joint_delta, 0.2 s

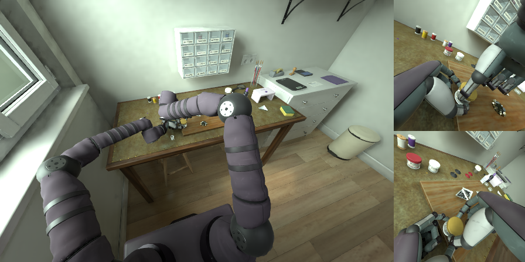R joints -8 42 15 91 -73 70 114, 702 -144 55, 0 0 -100, 56 -83 0, 25, tips 15 10 140, 16 66 140, 7 36 71, -9 34 62, -23 33 56. L joints 22 66 55 86 55 -9 -52, 706 -134 30, 8 -90 -42, -100 -9 0, 23, tips 11 -12 140, 16 -61 142, 7 -38 65, -10 -37 57, -23 -36 51. Torso joints 332. Camera 51 -25 628, 67 -22 -71, -31 -95 0

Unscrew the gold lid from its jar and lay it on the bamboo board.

R545448514578435359371485t501514499i501487496m500500497r500501498l500501498 L502503502500496498498485t499483497i501518494m500500500r500500500l500501501
